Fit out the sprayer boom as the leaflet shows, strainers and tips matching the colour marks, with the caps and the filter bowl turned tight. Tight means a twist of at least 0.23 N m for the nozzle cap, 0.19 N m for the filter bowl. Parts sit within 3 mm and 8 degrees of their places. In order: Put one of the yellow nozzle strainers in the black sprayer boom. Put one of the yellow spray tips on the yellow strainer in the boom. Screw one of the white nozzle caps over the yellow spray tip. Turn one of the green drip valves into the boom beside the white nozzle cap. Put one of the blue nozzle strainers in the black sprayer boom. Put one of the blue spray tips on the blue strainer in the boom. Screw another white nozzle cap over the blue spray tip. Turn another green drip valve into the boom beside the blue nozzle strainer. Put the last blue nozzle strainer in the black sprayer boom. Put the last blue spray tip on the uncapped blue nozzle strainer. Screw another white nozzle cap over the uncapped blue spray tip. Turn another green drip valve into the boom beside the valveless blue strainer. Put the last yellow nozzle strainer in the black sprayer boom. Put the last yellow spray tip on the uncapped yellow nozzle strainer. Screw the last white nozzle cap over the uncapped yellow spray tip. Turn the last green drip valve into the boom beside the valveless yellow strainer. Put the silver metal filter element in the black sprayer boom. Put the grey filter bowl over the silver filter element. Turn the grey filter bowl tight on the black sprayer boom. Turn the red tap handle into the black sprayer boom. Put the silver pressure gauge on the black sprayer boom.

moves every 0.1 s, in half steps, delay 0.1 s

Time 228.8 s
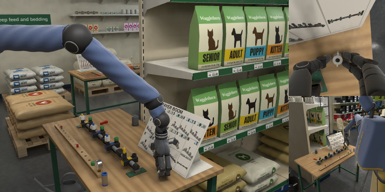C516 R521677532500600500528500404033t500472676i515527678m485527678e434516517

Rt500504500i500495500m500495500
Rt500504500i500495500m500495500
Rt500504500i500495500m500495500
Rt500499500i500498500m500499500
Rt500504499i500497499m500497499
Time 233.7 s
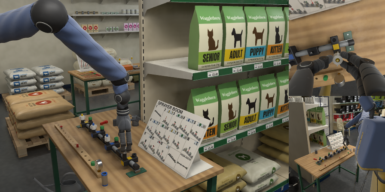C516 R476654550500600500528500404019t500478676i515519678m485520678e419494490

R498508498
R498506500
R496504501
hold
hold
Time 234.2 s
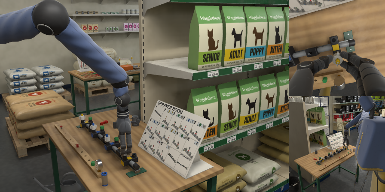C516 R476657550500600500528500404019t500478676i515519678m485520678e420496490

R498500500500510500500t500518493i500486494m500485494
R498500500500522500500t500524489i500481492m500480492
R498500500500534500500
R498500500500546500500t500524489m500480492
R498498500500558500500e503522495
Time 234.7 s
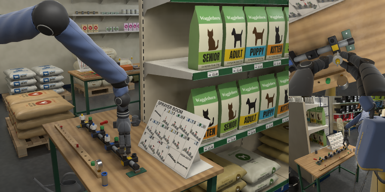C516 R476657550500600500514500401017t500479676i515518678m485519678e420497490

R498498500500568500500
R498500500502572500500
R498498500500570500500e499524496
R498498500500570500500
R498498498500572500500
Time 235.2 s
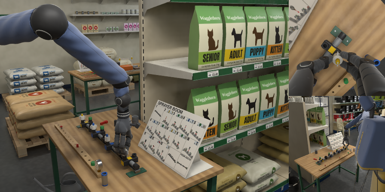C516 R476657550500600500456500410017t500479676i515518678m485519678e419501487

R498498498500572500500e501522496
R498498498500570498500
R498498498500570498500
R498498498500570500500e501522496
R496498499500570500500
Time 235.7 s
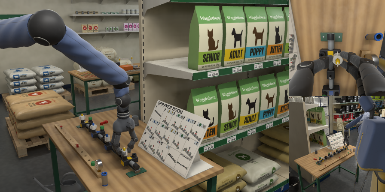C516 R476657550500600500410500456017t500479676i515518678m485519678e418505484

R496498499500570500500
R496498499500564500500e502522498
R496496501500554500500
R496496503500542500500i500486494m500478491
R497496505500530500500
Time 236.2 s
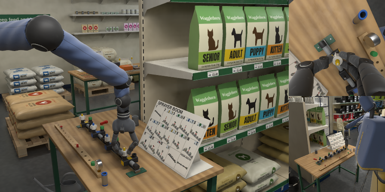C516 R476658549500600500401500513016t500479676i515514677m485520678e416509481

R497496505500518500500
Ri500490496
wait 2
Rt500513495i500495498m500488496
Rt500501500i500500499m500499500
Rt500498500i500502500m500501500
Rt500498500i500503500m500502500
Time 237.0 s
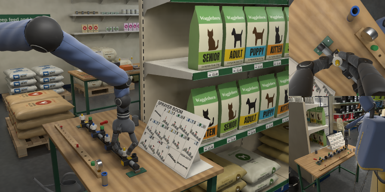C516 R476658548500600500403500526018t500477676i515513677m485522678e416510480

Rt500497500i500504500m500503500
Rt500493500i500513501m500508500
Rt500486500i500521501m500511500
Rt500489500i500521501
Rt500495500i500511501
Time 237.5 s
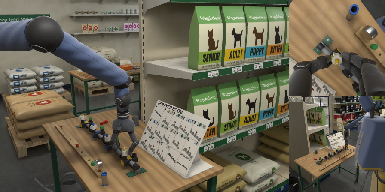C516 R476658550500600500404500527036t500469677i515525677m485529678e416510481

Ri500502500
hold
hold
R498490500t500504500i500496500m500496500
R498480500500498500500t500503499i500498499m500497499
R498466500t500511497i500492498m500491498e497500496
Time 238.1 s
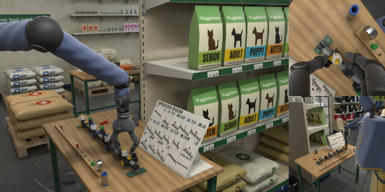C516 R476657549500600500404500527047t500465677i515535678m485534678e416510480

R496456501500496500500t500502500i500499500m500498500
R490444502500490500500t500508498i500494499m500494498
R482442500500486500500t500497502i500501502m500502501
R462464502500478500500t500497501i500500501e489490486
R442490504500468500500i500502501
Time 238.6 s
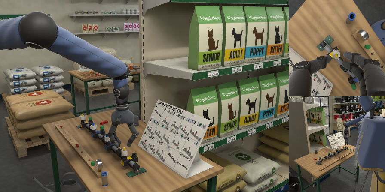C516 R475645549500600500402500520033t500473675i515529677m485527677e412506476

R436506505500464500500
R433512504500464500500m500501500e495494495
R433512504500464502500
R431510504500464502500e492496493
R431512502500464500500
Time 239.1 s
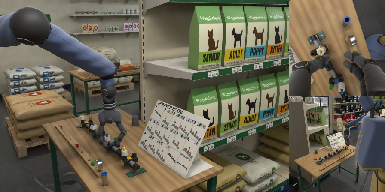C516 R459646551500600500401500489039t500468676i515531678m485530678e409503472

R433512504500464500500
R436512505500466502500e500496500
R440518504500468502500
R449530502500472500500
R460540502500476500500
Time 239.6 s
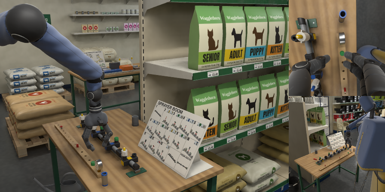C516 R442651551500600500409500457040t500468676i515531678m485530678e407500470

R476544501500486502500e517518515
R488544500500492502500
R496536501
R498530500
R498518500
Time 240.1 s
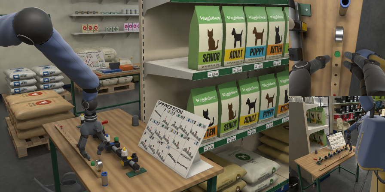C516 R436662551500600500416499446040t500468676i515531678m485530678e411503474

R496510501
R498504500
R498500500
hold
hold
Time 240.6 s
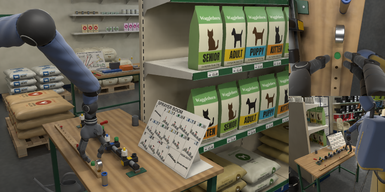C516 R436666551500600500416500446040t500468676i515531678m485530678e412504476

hold
hold
hold
R498498502
Re500510502
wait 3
R498502500
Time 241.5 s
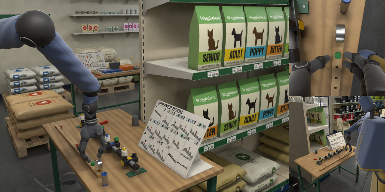C516 R436666552500600500416500446040t500468676i515531678m485530678e412505475

R498506502
R496512503
R497516505
R499518504
R498518502500498498500
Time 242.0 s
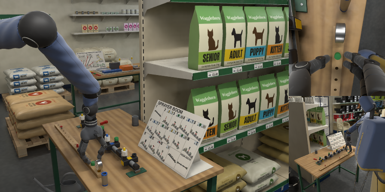C516 R436669552500600500416500446040t500468676i515531678m485530678e413506477

R498514498
R496508501
R496502501
hold
hold
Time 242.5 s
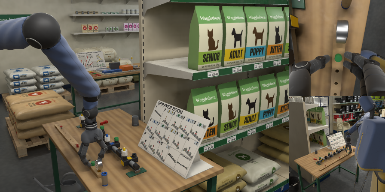C516 R436672552500600500416500446040t500468676i515531678m485530678e415507479

Rt500505500i500495500m500495500
hold
R498498500i500495500m500495500
Rt500504500i500495500m500495500
Rt500504500i500495500m500495500
Rt500504500i500495500m500495500
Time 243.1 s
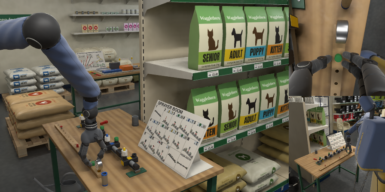C516 R436672552500600500416500446029t500474676i515525678m485525678e415507479

Rt500504500i500495500m500495500
Rt500504500i500495500m500495500
Rt500504500i500495500m500495500
Rt500504500i500495500m500495500
Rt500499500i500499500m500499500
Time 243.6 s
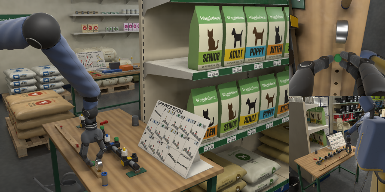C516 R436672552500600500416500446015t500480676i515518678m485518678e415507479

Rt500504498i500496498m500497498
Rt500508497i500493497m500493497
Rt500512495i500491496m500491496
Rt500511496i500492497m500492497
Ri500492497
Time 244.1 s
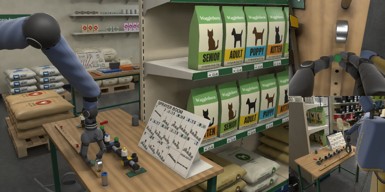C516 R436672552500600500416500446012t500481676i515516678m485516677e415507479

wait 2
R496496499
hold
R496492499
R496484499
R498472498e491498488
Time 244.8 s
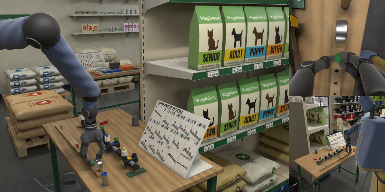C516 R436672552500600500416500446012t500482676i515516678m485516677e414506479

R498462498500498500500
R498450500500496500500
R498442502500496502500e484484481
R498430502500496502500
R500420502500492500500e477476476
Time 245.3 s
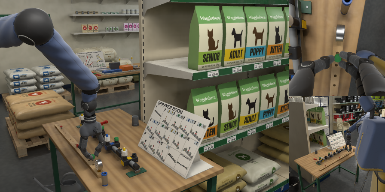C516 R436660552500600500417500444012t500482676i515516678m485516677e409502472

R509418502498484500500
R521422504498476500500e486478491
R532442506500470500500
R538462506500466500500
R544474507500464500500
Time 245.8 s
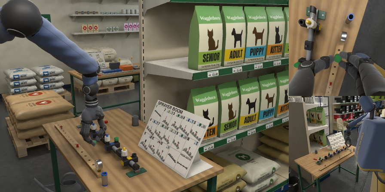C516 R440642552500600500428500431012t500482676i515516678m485516677e404496468

R542484507500464500500
R542490507500464500500e519504521
R540494506500464500500
R542496506500464498500
R540498506500466498500
